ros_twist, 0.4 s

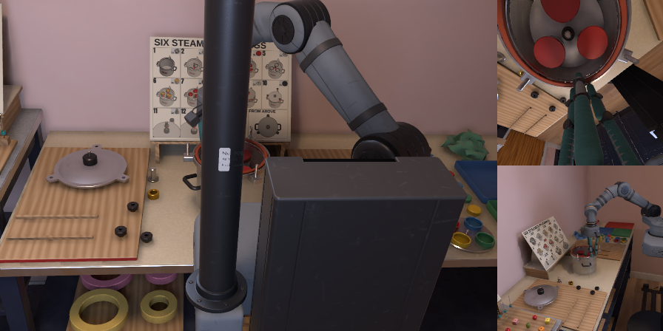R 475 141 167, -3 2 -100, -3 -100 -2, 26. Base. Camera -601 215 864, 83 -12 -54, -10 -99 7

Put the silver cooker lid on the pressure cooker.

twist: {linear: {x: 0.000, y: 0.000, z: 0.063}, angular: {x: -0.01, y: -0.03, z: 0.00}}
gripper: {position: 0.026}
cmd_vel: {linear: {x: 0.000, y: 0.000}, angular: {z: 0.000}}
